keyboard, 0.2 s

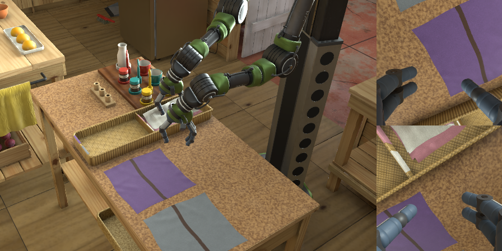R -27 1019 1399, 5 100 0, 98 -5 17, 60, tips 0 -39 146, 12 38 147, -12 38 147. L -4 1019 1223, -5 100 -1, -100 -6 -6, 59, tips 0 39 146, 12 -38 147, -12 -37 147. Base. Camera 1183, 2 61 79, 100 -3 0

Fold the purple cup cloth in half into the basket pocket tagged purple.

R> d1 r1 w1 L> d1 r1 B 25 -3 2.2
